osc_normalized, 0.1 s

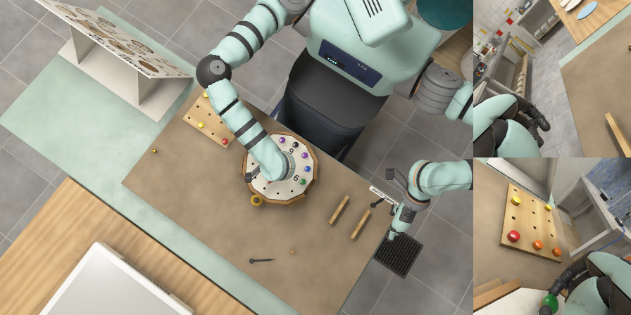R 432 -83 50, 0 0 -100, -63 -78 0, 7, tips 15 25 90, 15 51 92, 6 38 53. L 421 332 142, 0 0 -100, -94 -33 0, 24, tips 14 -14 90, 13 -65 92, 5 -36 62. Base. Camera 753 43 1289, -21 -13 -97, -57 82 1

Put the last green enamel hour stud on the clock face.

[0.003, 0.005, -0.004, 0.000, 0.000, 0.000, 1.00, 0.000, 0.000, 0.000, 0.000, 0.000, 0.000, 0.000, 0.000, 0.000, 0.000, 0.000, 0.000, 0.000, 0.000, 0.000, 0.38, 0.000, 0.000, 0.000, 0.000, 0.000, 0.000, 0.000, 0.000, 0.000, 0.000, 0.000, 0.000]
